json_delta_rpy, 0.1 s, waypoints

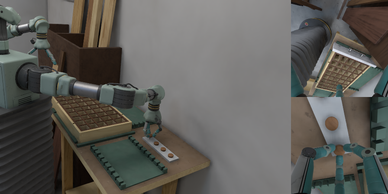R 418 -603 36, 0 0 -100, -26 96 0, 22, tips 0 -19 146, 16 9 146, -17 10 147. L 445 209 265, 0 0 -100, 89 45 0, 142, tips 0 109 127, 95 -55 129, -95 -55 129. Base. Camera -691 -1046 715, 85 38 -37, 44 -89 11

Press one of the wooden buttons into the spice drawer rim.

{"right": {"position": {"x": -0.5, "y": -1.2, "z": 14.2}, "rotation": {"roll": 0.6, "pitch": 0.2, "yaw": 0.0}, "grip": 0.05, "thumb": {"thumb_x": 0.0, "thumb_y": 12.5, "thumb_z": -5.7}, "index": {"index_x": -14.0, "index_y": -7.5, "index_z": -7.7}, "middle": {"middle_x": 16.7, "middle_y": -10.1, "middle_z": -9.3}}, "left": {"position": {"x": -0.1, "y": 0.0, "z": 0.0}, "rotation": {"roll": 0.2, "pitch": -0.2, "yaw": 0.9}, "thumb": {"thumb_x": 0.0, "thumb_y": 0.1, "thumb_z": -0.1}, "index": {"index_x": 0.9, "index_y": -0.6, "index_z": -1.0}, "middle": {"middle_x": -0.9, "middle_y": -0.6, "middle_z": -1.0}}, "base": {"forward": -0.2, "left": -0.2, "turn_left": 0.0}}
